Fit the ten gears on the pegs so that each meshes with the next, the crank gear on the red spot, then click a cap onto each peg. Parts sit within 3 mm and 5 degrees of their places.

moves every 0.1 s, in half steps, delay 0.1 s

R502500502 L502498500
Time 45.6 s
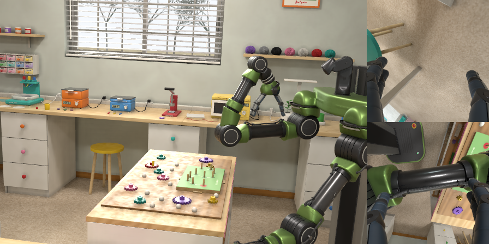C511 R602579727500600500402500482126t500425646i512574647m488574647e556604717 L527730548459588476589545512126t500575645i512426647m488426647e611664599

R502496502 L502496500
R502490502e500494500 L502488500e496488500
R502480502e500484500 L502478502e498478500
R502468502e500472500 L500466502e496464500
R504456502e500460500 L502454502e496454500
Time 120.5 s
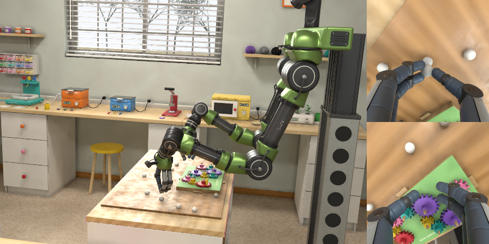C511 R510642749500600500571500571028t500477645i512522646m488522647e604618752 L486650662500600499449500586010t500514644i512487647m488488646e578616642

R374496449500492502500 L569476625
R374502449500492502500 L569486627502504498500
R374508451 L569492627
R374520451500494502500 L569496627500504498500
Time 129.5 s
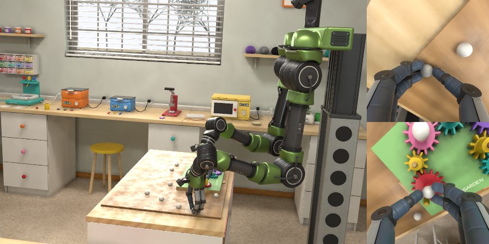C511 R529649696500600500564500577014t500483644i512515646m488514646e615621743 L517660634500600500453500588014t500516646i512485647m488485648e607622640

R464466561500502502500t500492501m500510500 L508482525t500489495i500506497m500509496
R453466582500504502500t500496501m500506500 L514464547500502502500t500483493i500510496m500513495
R443474599500506502500i500502501 L522450572500504500500t500487495i500509496m500510496
R438484609500506500500 L528434597500508500500
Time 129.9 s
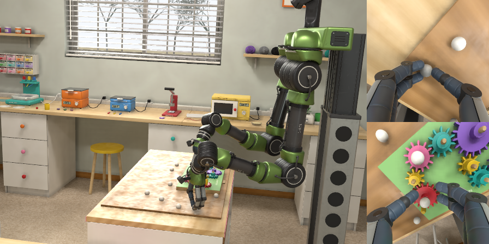C511 R524644705500600500565500576028t500476645i512521646m488522646e612620743 L518657638500600500453500588011t500513645i512486646m488486647e608622640

R436492613500506500500 L534426615500512500500t500489496
R434494615 L537428626502514500500t500488495i500510496m500511496
R434498615 L539438630502514500500t500487495i500511496m500512496
R434502615 L539454632502514500500t500485494i500512496m500513495
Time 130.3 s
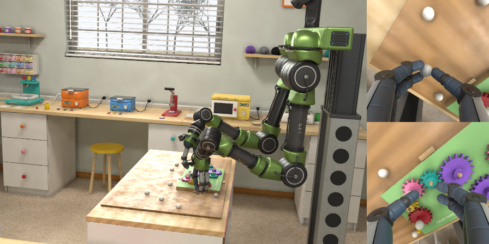C511 R515643719500600500567500574028t500477645i512522647m488522646e606619746 L522648652500600499458501591011t500514645i512486646m488486647e611622641

R436510615 L538468634502512500500t500484493i500513495m500514495
R436520615 L538482634502512500500
R436528613 L538490634502512500500
R439536605 L539496632502512500500
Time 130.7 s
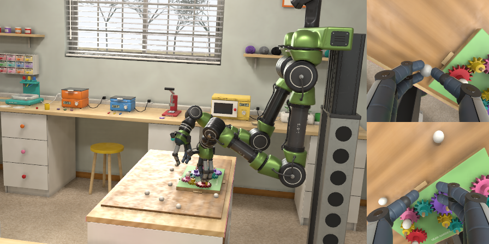C511 R503645739500600500567500574028t500477645i512522647m488522646e598617749 L528642675500600499465501593010t500513645i512486646m488486647e611622640

R445540596 L539498632502510500500
R455536576500498502500 L537498632502508500500
R467530559500496502500 L539500632502508500500
R479520538500494502500 L539502632
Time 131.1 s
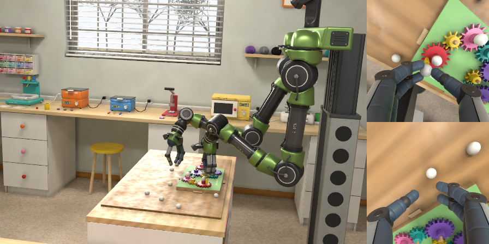C511 R495651753500600500567500575028t500477645i512522647m488522646e591614754 L533642695500600499469501595010t500513645i512486646m488486647e609622641

R488512523502494500500 L539506630502506500500
R495506512 L535512622
L533518609
L526520589502498500500
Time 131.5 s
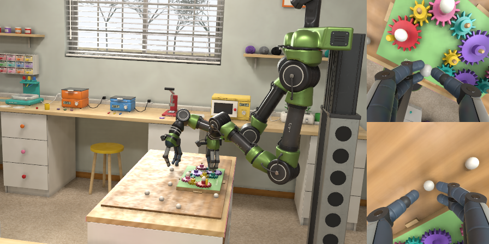C511 R492653757500600500564500576028t500477645i512522647m488522646e588612756 L539643714500600499472501596010t500513645i512486646m488486647e604622645

L520518568502496500500
L514514545502494500500
L510508527
L507504515502496500500
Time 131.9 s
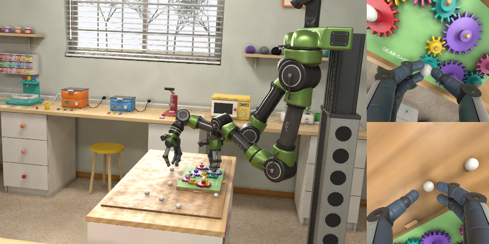C511 R492653757500600500564500577028t500477645i512522647m488522646e588612756 L542646725500600500470500595010t500513645i512486646m488486647e602621649

hold
hold
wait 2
R502504500 L500504498
R502508498 L500508498
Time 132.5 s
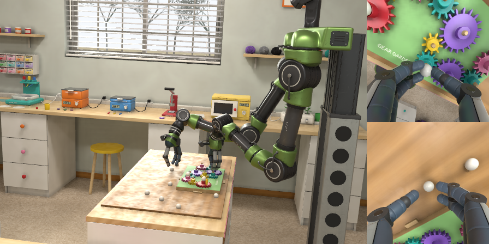C511 R492653757500600500564500577028t500477645i512522647m488522646e588612756 L542646726500600500469500595010t500513645i512486646m488486647e602621649

R502518498 L502512498
R502524498 L502514498
R502526498 L502514500
R502524500 L502514500
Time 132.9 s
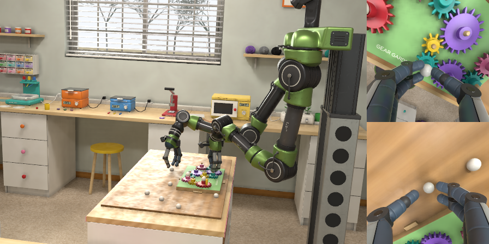C511 R492655757500600500564500576028t500477645i512522647m488522646e588612756 L542648726500600500469500595010t500513645i512486646m488486647e602621649

R502520500 L502514500t500485494i500514494m500514494
R502514500 L502514498
hold
R500504500 L502510498
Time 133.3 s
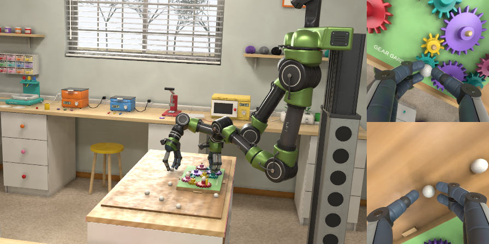C511 R492659757500600500564500577028t500477645i512522647m488522646e589612756 L542649726499600500469500595010t500513645i512486646m488487647e603621649

L502500498
L502494498
hold
R502498498
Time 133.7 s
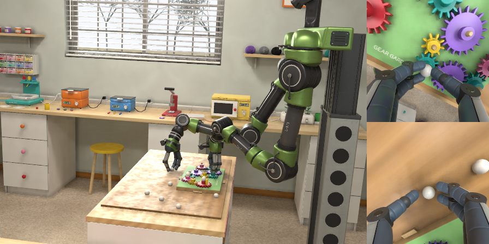C511 R492660757500600500564500577028t500477645i512522647m488522646e588612756 L542649726500600500469500595007t500512645i512488645m488489646e603621649

hold
hold
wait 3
R502500500t500504500i500494499m500496500 Lt500492497i500506498m500506498
L502500500t500501500i500501500m500501500
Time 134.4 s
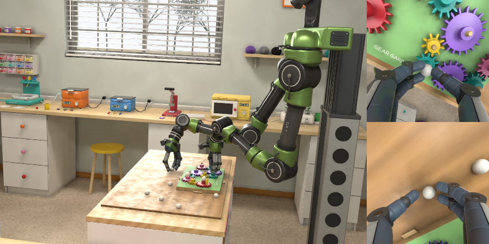C511 R492660757500600500564500577028t500477645i512521647m488522646e589613756 L542649726500600500469500595009t500513645i512487646m488488646e603621649

R502502500t500504500i500495500m500496500 Lt500501500i500499500m500499500
Rt500504500i500496500m500496500 Lt500502500i500497500m500497500
Rt500504500i500496500m500496500 L502494500t500503500i500496500m500496500
R502498498t500504500i500495500m500496500 L500484498t500508500i500493500m500492500
